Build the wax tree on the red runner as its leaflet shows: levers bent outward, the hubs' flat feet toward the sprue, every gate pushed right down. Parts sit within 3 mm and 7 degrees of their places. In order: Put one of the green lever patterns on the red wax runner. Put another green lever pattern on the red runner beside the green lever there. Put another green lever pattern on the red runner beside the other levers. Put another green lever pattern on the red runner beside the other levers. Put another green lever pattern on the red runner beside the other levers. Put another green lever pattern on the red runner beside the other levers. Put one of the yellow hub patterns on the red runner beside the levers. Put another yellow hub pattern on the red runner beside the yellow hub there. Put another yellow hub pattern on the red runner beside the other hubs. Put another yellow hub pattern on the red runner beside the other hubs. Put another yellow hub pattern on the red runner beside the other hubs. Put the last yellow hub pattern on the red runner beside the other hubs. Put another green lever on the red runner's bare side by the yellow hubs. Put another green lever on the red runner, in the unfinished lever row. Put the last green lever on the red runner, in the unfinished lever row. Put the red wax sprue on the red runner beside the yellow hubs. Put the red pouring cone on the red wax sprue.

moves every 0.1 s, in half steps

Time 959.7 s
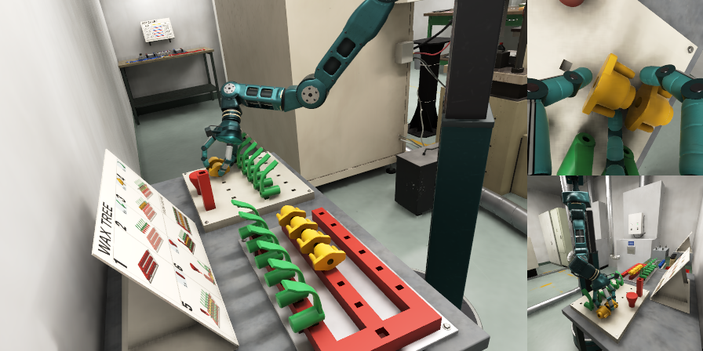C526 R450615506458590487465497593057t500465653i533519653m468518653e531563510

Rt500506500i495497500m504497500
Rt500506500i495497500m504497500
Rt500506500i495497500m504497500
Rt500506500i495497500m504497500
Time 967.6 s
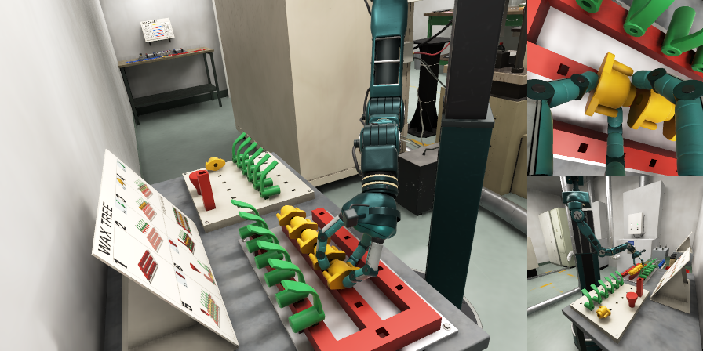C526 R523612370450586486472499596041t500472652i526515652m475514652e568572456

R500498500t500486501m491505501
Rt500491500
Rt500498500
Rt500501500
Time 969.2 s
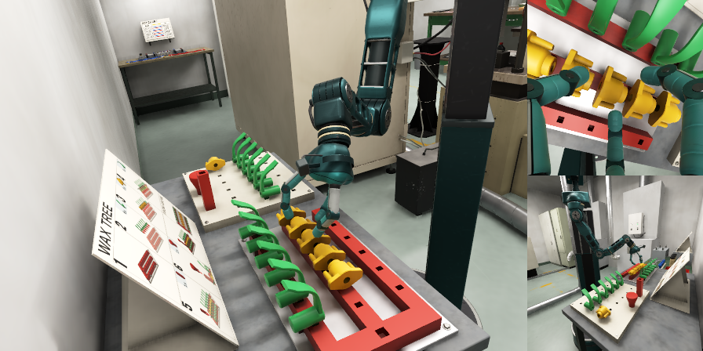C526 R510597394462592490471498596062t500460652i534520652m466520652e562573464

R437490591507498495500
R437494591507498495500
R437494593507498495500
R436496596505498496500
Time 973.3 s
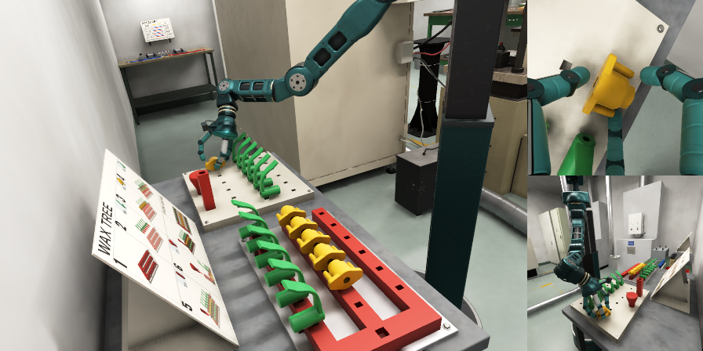C526 R445614519457589486465497594059t500462652i533519652m468519652e524555518

Rt500504500i496498500m504498500
Rt500504500i496498500m504498500
Rt500504500i496498500m504498500
Rt500504500i496498500m504498500
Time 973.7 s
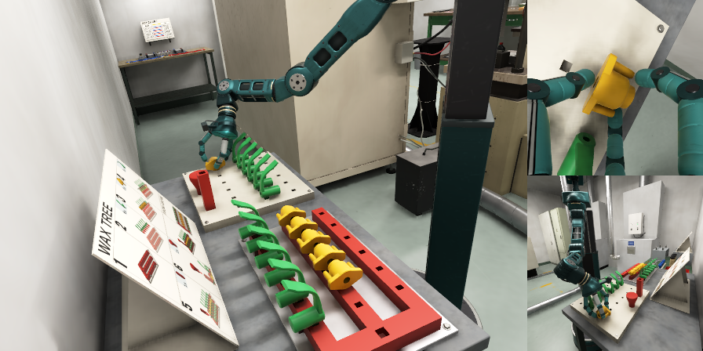C526 R445614519457589486465497594048t500467652i528516652m472516652e524555518

Rt500504500i496498500m504498500
Rt500504500i496498500m504498500
Rt500504500i496498500m504498500
Rt500501500i496498500m504497500
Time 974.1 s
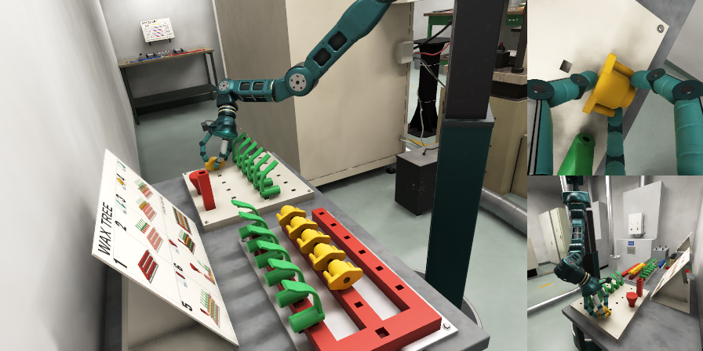C526 R445614519457589486465497594041t500471652i525514652m475514653e524555518

R498500501t500503499i496498498m505497498
R499500503t500512496i485492494m515491493
R499500503t500521491i477487487m524486486
R499500503t500523490i475485486m526485485
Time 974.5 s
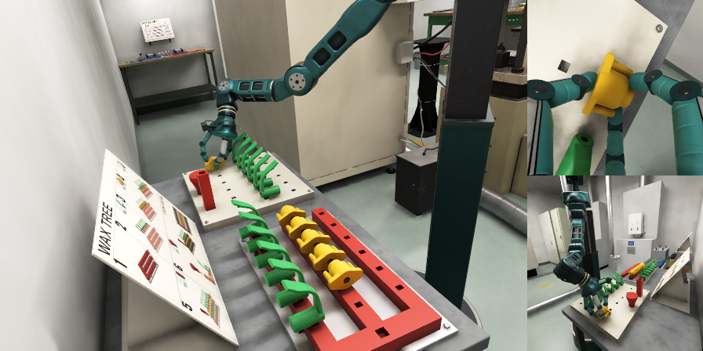C526 R445615519457589486465497594035t500472652i522513651m479512651e524555518

hold
R501500502m524486486
R503500501i477486486m522487487
Ri477486486m521487487
hold
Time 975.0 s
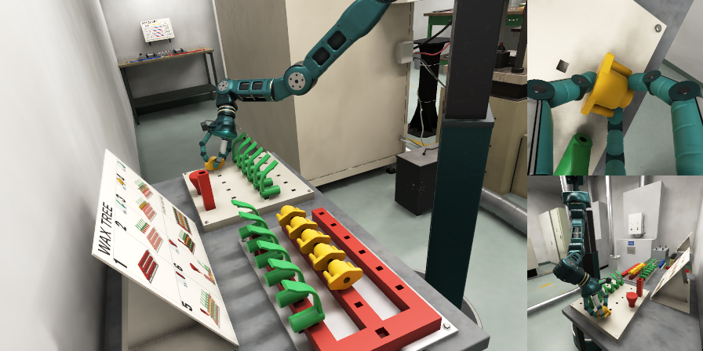C526 R444615519457589486465497594033t500472652i521512651m480511651e524554519

Ri477485486m521487487
Ri478485486m521486487
R503494501i478485486m521486487
R503482501i478485486m521486487
R502470499i478485486m521486487
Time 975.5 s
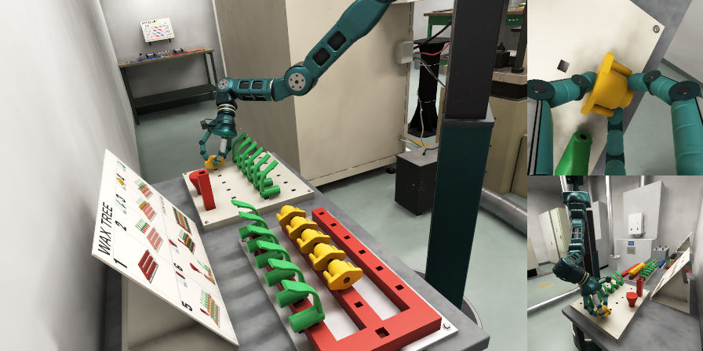C526 R444613520457589486465497594033t500472652i521512651m480511651e524555519

R500462500i478484486m521486487
R502456489i478484486m520486488
R502452467501500497500i478484486m520486488
R504450438500500496500i478484486m520486488
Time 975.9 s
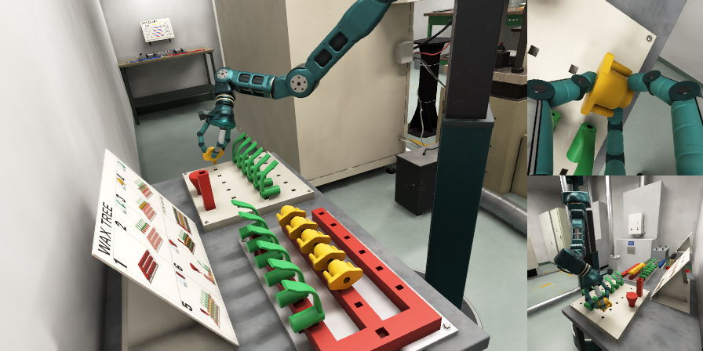C526 R445604515458590487465497594033t500472652i521512651m480511651e525556517

R507448414502502495500i479484486m520485488
R515450400502502493500i479483486m520485488
R522454395502502493500i479483486m520485488
R523456394502504495500i479483486m520485488
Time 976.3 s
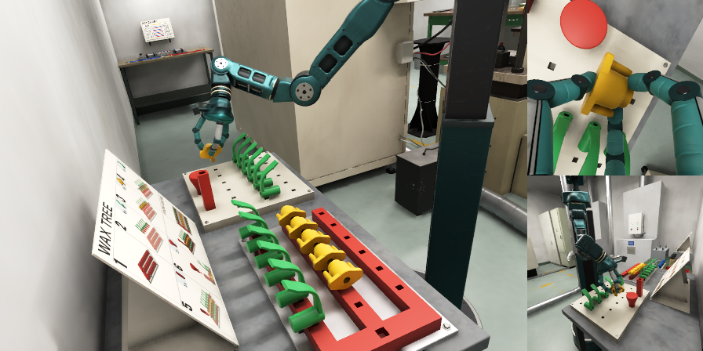C526 R448594495462592489467497594033t500472652i521512651m480511651e526560507

R527462393502502495500i479483486m519485488
R530464394502502495500i479483486m519485488
R534470395502502495500i479482486m519485488
R538474393502502495500i480482486m519485488
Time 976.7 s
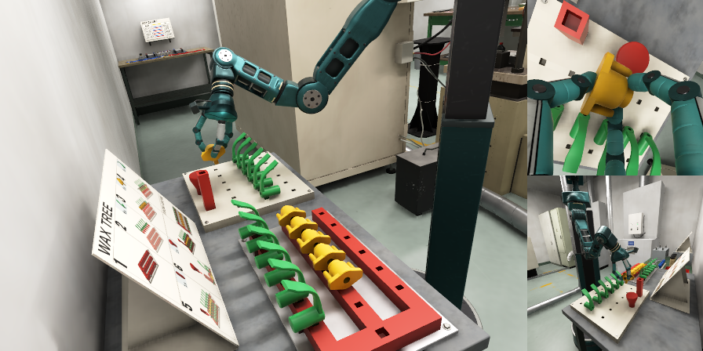C526 R454587476464593492468496595033t500472652i521512651m480511651e528563496

R540476392t500522490i480482486m519484488
R542480393503500497500i480482486m519484488
R544486393503500497500t500520492i483483489m515486491
R547490394503500497500t500517493i487485491m511488493
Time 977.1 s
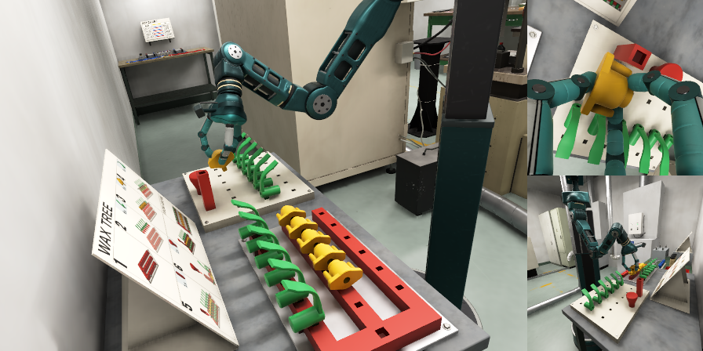C526 R463583454467594494469495595033t500472652i521512651m480511651e531564484

R549492395t500519492i484484489m514487491
R552496396502500499500t500516494i488486492m510489494
R555498397t500518492i486484490m513487492
R555502397t500520491i483483488m515486490
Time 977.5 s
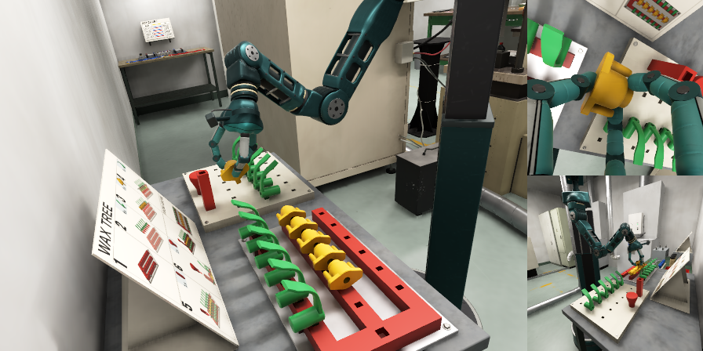C526 R475582429467594496469493595033t500472651i521512651m480512651e535565473

R557504398500502500500t500522490i480481486m518484489
R558506400501502502500i481481486m518484489
R560508401499500503500i481481486m517484489
R562510401497498503500i481481486m517484489
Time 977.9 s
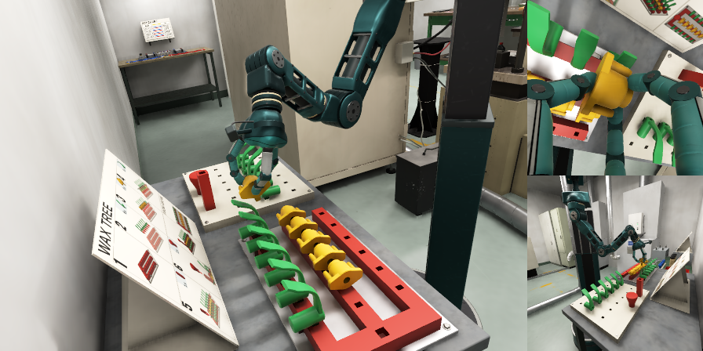C526 R487584409466594497470493595033t500472651i521512651m480511651e542565463

R563514403497500503500i481481486m517484489
R564514404496500506500i481481486m517484489
R565516408496498506500i481481486m516484489
R568520409496498506500i481481487m516484490
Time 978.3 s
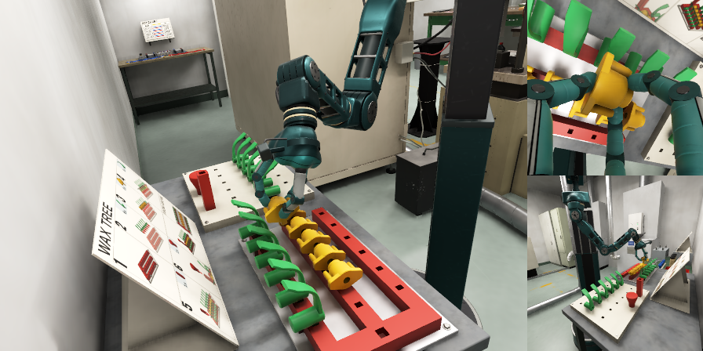C526 R500587389463593495470493595033t500472651i521512651m480511651e550565455

R570524410494498507500t500522490i481481487m516484490
R571528412493498509500i481481487m516484490
R572532414493498509500i482481486m516484490
R570534421492498507500i482481486m516484490
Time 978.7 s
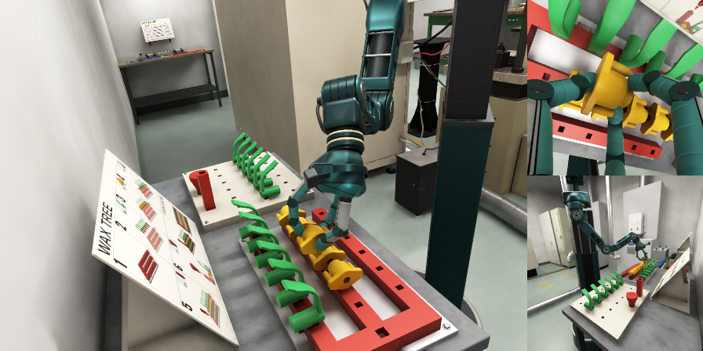C526 R514593371458590491469495595033t500472651i521512651m480511651e558565449

R567538429492498507500i482480486m516484490
R560542440492496507500i482480487m515484490
R552544452494496507500i482480487m515484490
R537544468495498504500i482480486m515484490
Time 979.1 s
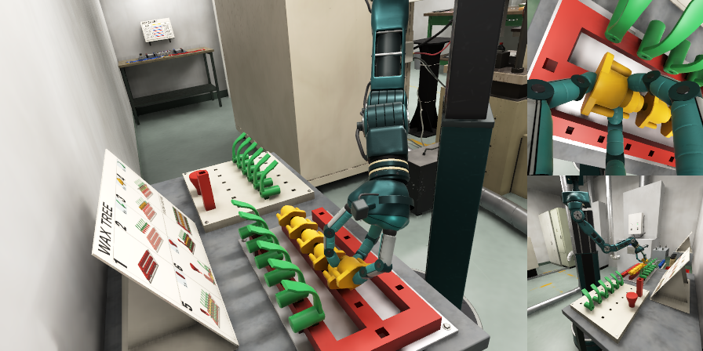C526 R526602359454588487468497595033t500472651i520512651m480511651e566564445

R521536481i482480486m515484490
R509526495i482480487m515484491
R502512499i482480487m515484491
Ri483480487m514484491
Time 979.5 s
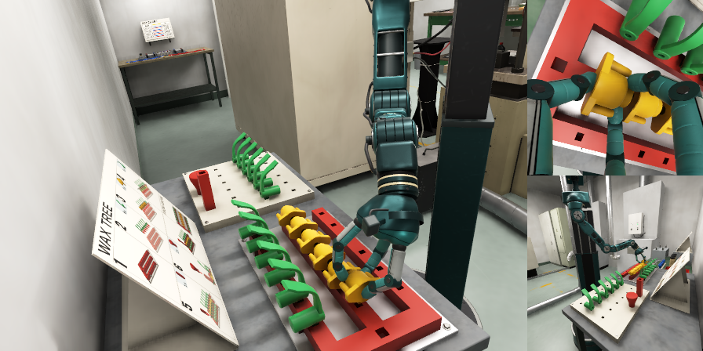C526 R528607357453587486468498595033t500472651i520512651m480511651e567564445

Ri483480487m514484490
Ri483480487m514484490
Ri483480487m514484490
R500500500501500502500i483480487m514484491
R500502500500500504500i483480487m514484491
R503504501501500508500i483479487m513484491
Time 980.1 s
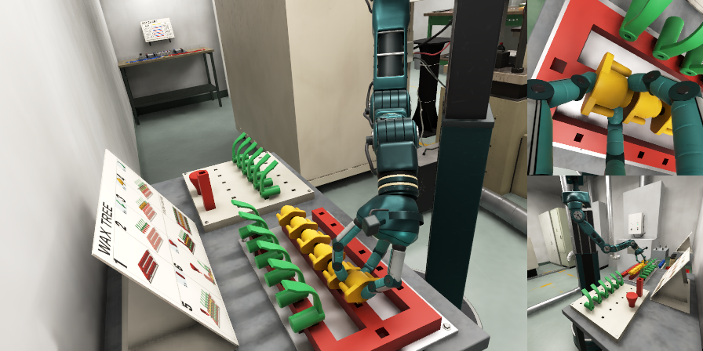C526 R528607357452587486468498595033t500472651i520512651m480511651e567565445

R503506501i483479487m513483491
R501506502i483479487m513483491
R500508500i483479487m513483491
R500512500i484479487m513483491
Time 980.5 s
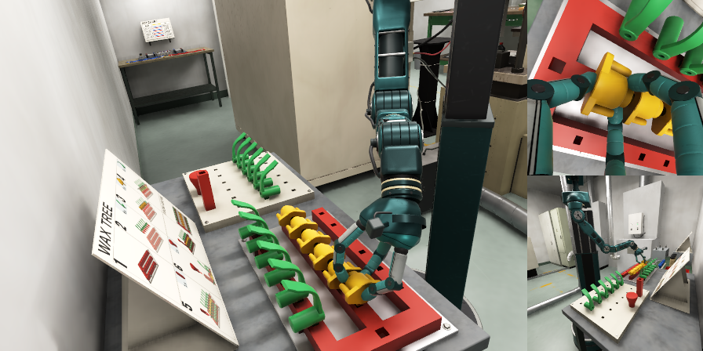C526 R528608357450586486468496595033t500472651i520512651m480511651e568565445

R500512500i484479487m513483491
R501512502i484479487m513483491
R501512502i484479487m512483491
R500512500i484479487m512483491
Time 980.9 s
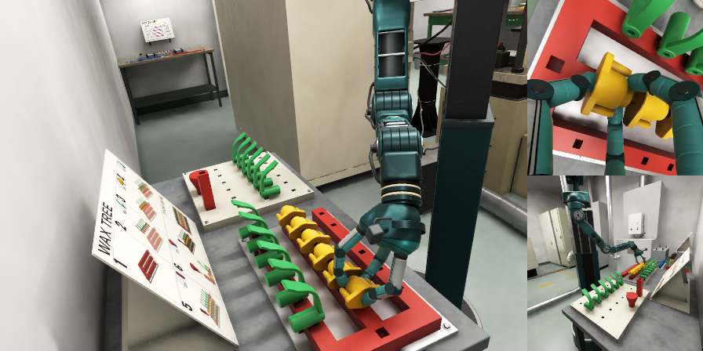C526 R528611357450586486468496595033t500472651i520512651m480511651e568565446

R500512500i484479487m512483491
Ri484479487m512483491
Ri484479487m512483492
Ri484479487m512483492
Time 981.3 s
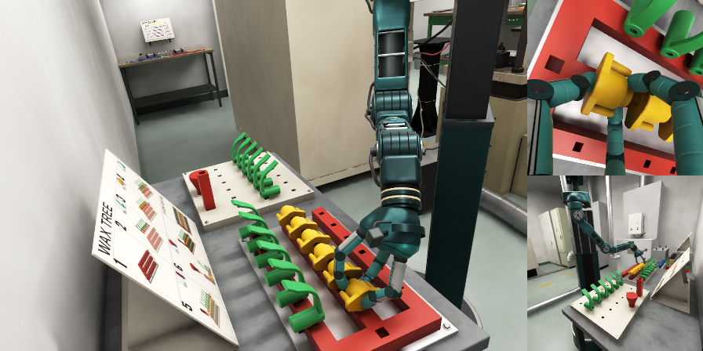C526 R528612357450585486468496595033t500472651i521512651m480511651e568565446

R500504500i484479487m511483492
Ri484479487m511483491
Rt500520492i483483489m513488493
R500502500t500509497i493492496m505493497
Rt500499500i501500500m500500501
R501500497m499500500
Rt500498500i502501500m499501500
R501500497t500498500i502501500m498501499
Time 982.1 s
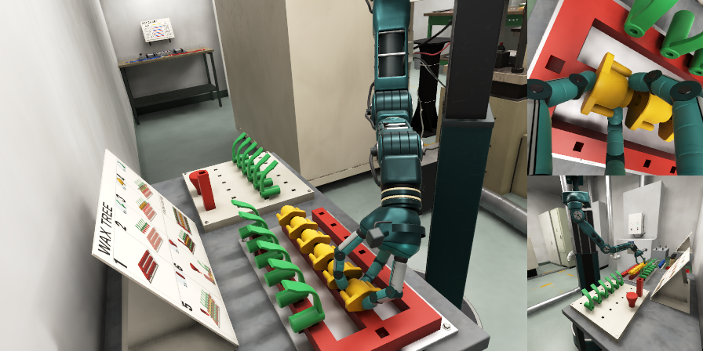C526 R528612357450586486468496595037t500470651i522513651m478512652e568565445

R501498497t500497500i503502500m497502500
Rt500490500i512507500m487507500
Rt500490501i510506501m486508501
Rt500494501
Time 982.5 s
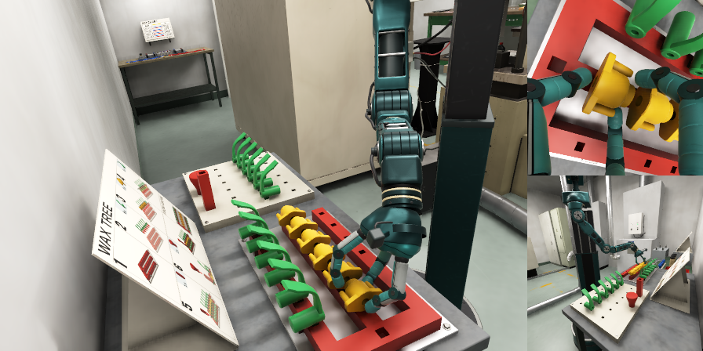C526 R528612357450586486468496595052t500463651i528516651m472516652e568565445

Rt500500501i503502501m496502501
Rt500501500
R500494500m502499500
R500482500e499480498
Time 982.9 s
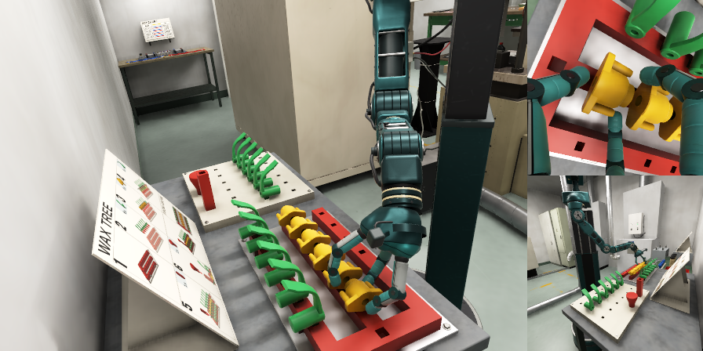C526 R528611357450586486468496595063t500461652i533519652m465520653e568565445

R500464500e499462498
R500450500e499452498
R500444500e499454498
R500446500e499456498
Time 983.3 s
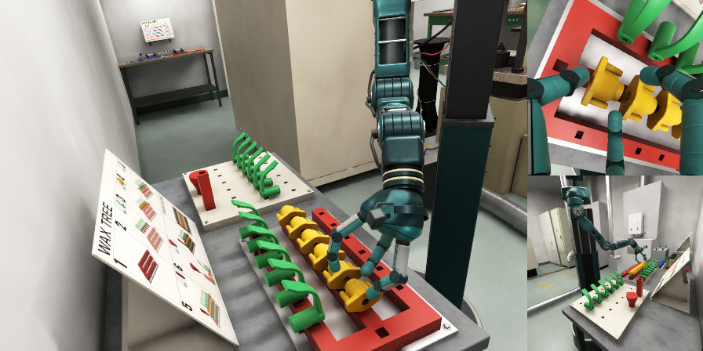C526 R528604357450586486468496595062t500460652i533519652m466520652e568556445

R500454500e499456498
R500460500e500456500
R500458500e500456500
R500456500e500456500
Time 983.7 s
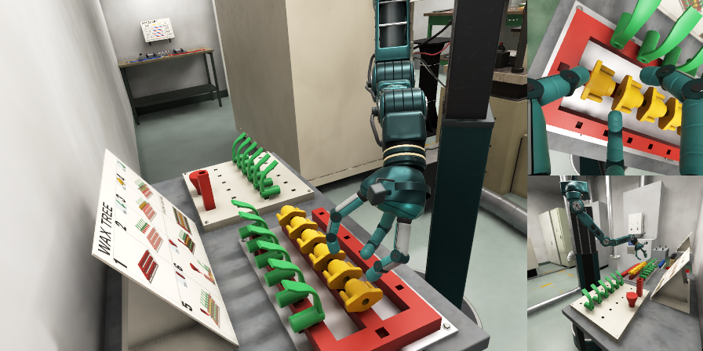C526 R528593357450586486468496595062t500460652i533519652m466520652e568547445

R500462500e500456500
R501474502e500462500
hold
hold
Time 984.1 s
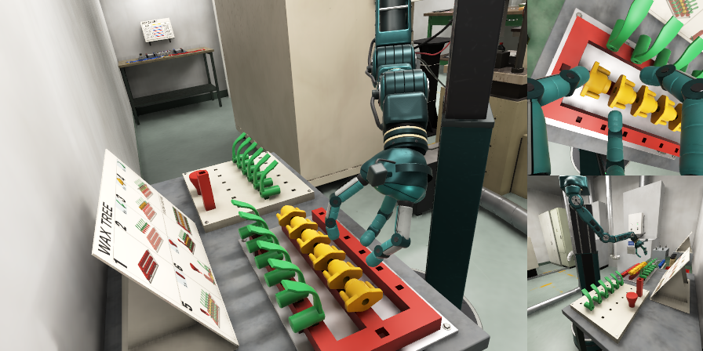C526 R528587357450586486468496595062t500460652i533519652m466520652e568540445

hold
hold
hold
R496500517t500503500i497498500m503498500
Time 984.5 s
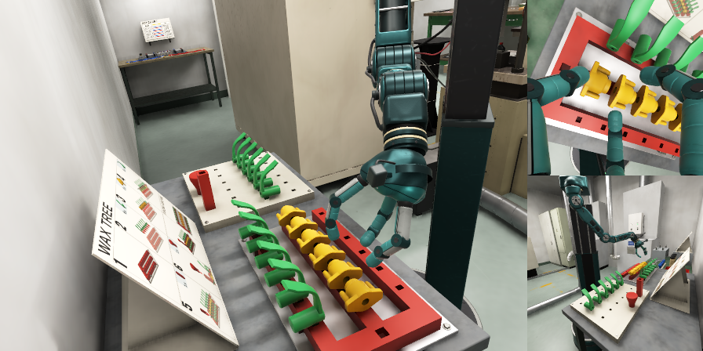C526 R528587357450586486468496595062t500460652i533519652m466520652e568540445

R492500535501500497500t500504500i496498500m504498500
R487502565t500504500i496498500m504498500
R482502586500500496500t500504500i496498500m504498500
R480504604502498495500t500501500i499500500m501500500
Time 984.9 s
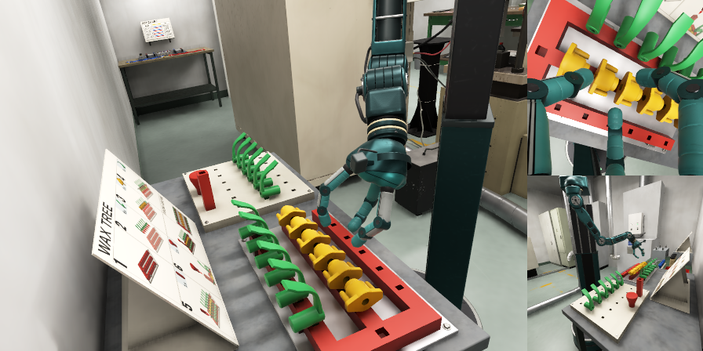C526 R525588371452587487467497594051t500465652i529517652m471517652e569547455

R476502610502498495500t500505499i492496498m507496498
R477502612502498495500t500501500i499499500m502499500
R478504614502500495500t500504499i495497498m505497498
R478504614503500497500t500509497i489493496m511493496
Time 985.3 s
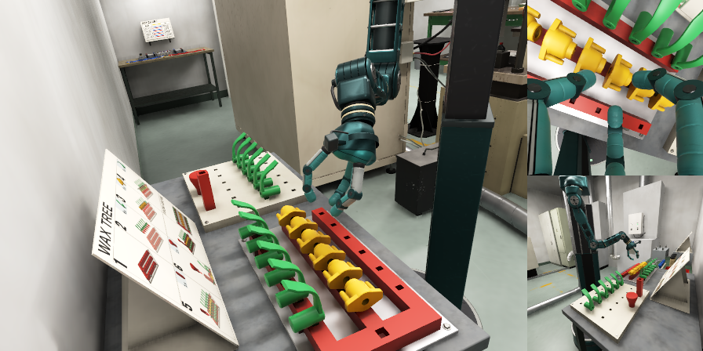C526 R521588394456589487466497594043t500469651i525514651m475515651e570554472

R475504613503500497500t500500501i499500500m501500500
R475504613503500497500i505503502m496502502
R475506613504502499500
R473508613504502499500
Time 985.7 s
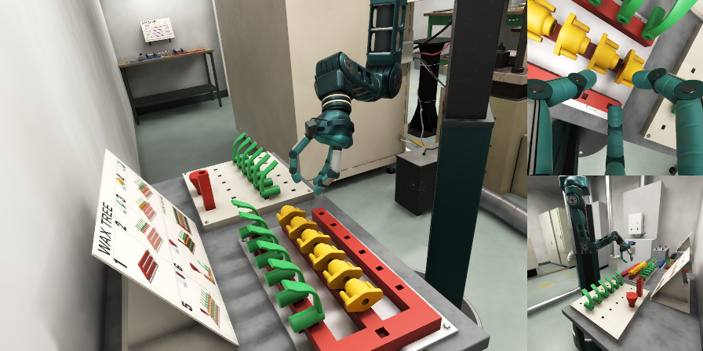C526 R516589418457590488466497594045t500468653i526515652m474515652e575557487

R472508612504502499500
R470508610504502499500
R469512608504504499500
R463516609504504500500
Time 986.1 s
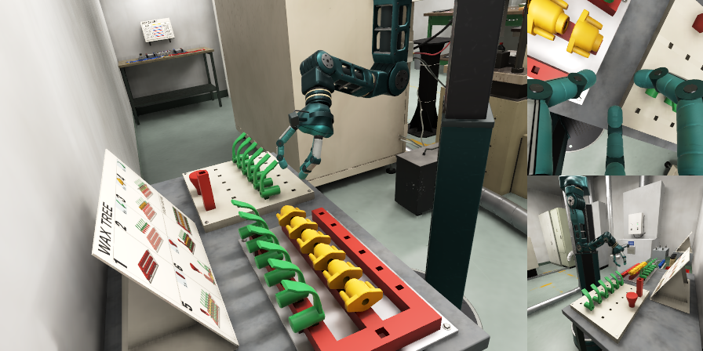C526 R511591438458590489467496594047t500468653i527516652m473515652e582557495

R457520605504504500500
R444524593504504499500
R436530578505502496500
R434538558503500492500
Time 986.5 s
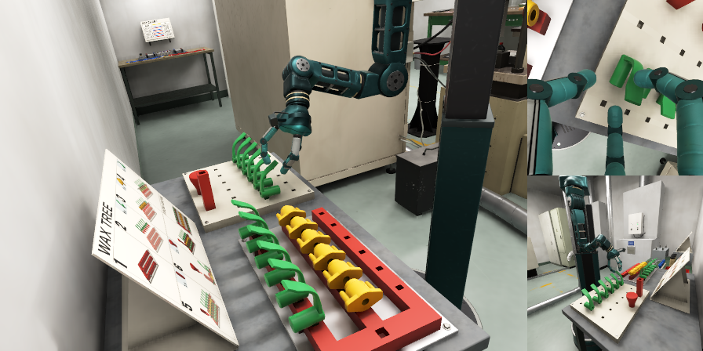C526 R499597459460591492468494595047t500468653i527516652m473516652e581557494

R443542535503498490500
R457538517502498493500
R475530508502498495500
R490516502
